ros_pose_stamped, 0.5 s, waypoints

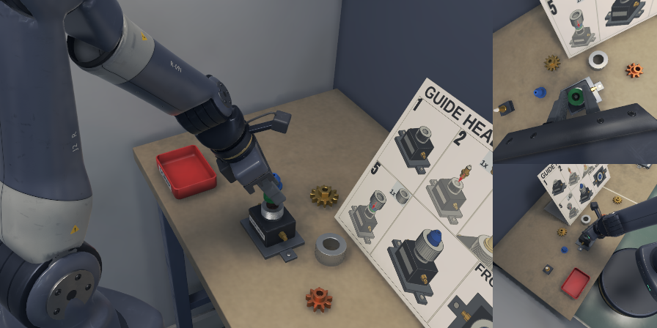R 383 -223 108, 25 -44 -86, -87 -48 -1, 29. Camera -298 -351 736, 75 19 -64, 24 -97 -1
pose: {position: {x: 0.3826, y: -0.2234, z: 0.1080}, orientation: {x: 0.831, y: -0.491, z: 0.227, w: 0.130}}
gripper: {position: 0.0294}

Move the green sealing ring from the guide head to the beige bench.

pose: {position: {x: 0.4251, y: -0.1901, z: 0.1383}, orientation: {x: 0.860, y: -0.439, z: 0.235, w: 0.116}}
gripper: {position: 0.0216}
